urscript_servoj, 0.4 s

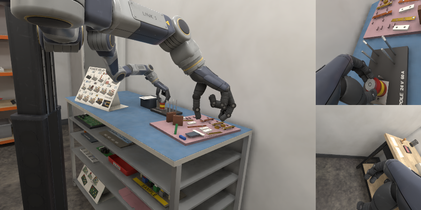R joints 65 97 -94 113 64 -60 58, 493 -240 257, 0 0 -100, 100 0 0, 49, tips 15 14 125, 24 79 126, 6 78 125, -10 40 66, -21 40 60. L joints 82 57 -43 37 72 -75 -76, 382 664 78, 1 -1 -100, -98 21 -1, 20, tips 15 -30 124, 24 -65 125, 6 -66 125, -10 -41 56, -22 -42 51. Torso joints 701. Base. Camera 344 -817 428, 1 97 -25, 100 0 4
servoj([1.1317, 1.6994, -1.6459, 1.9692, 1.1154, -1.0472, 1.0059]) # right
rq_move(125) # right
set_thumb([0.015, 0.014, 0.125]) # right
set_index([0.024, 0.079, 0.126]) # right
set_middle([0.006, 0.078, 0.125]) # right
set_ring([-0.010, 0.040, 0.066]) # right
set_little([-0.021, 0.040, 0.060]) # right
servoj([1.4345, 1.0032, -0.7584, 0.6392, 1.2622, -1.3077, -1.3327]) # left
rq_move(201) # left
set_thumb([0.015, -0.030, 0.124]) # left
set_index([0.024, -0.065, 0.125]) # left
set_middle([0.006, -0.066, 0.125]) # left
set_ring([-0.010, -0.041, 0.056]) # left
set_little([-0.022, -0.042, 0.051]) # left
set_torso([0.701])
set_base([0.000, 0.000, 0.0000])

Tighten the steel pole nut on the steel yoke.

servoj([1.1302, 1.7001, -1.6452, 1.9678, 1.1168, -1.0479, 1.0055]) # right
rq_move(124) # right
set_thumb([0.015, 0.014, 0.124]) # right
set_little([-0.022, 0.040, 0.059]) # right
servoj([1.5787, 0.7818, -0.8536, 1.1021, 0.8293, -1.0580, -0.4446]) # left
rq_move(171) # left
set_thumb([0.016, -0.023, 0.124]) # left
set_index([0.024, -0.071, 0.125]) # left
set_middle([0.006, -0.072, 0.125]) # left
set_ring([-0.010, -0.041, 0.058]) # left
set_little([-0.022, -0.040, 0.053]) # left
set_base([0.000, 0.000, -0.0001])
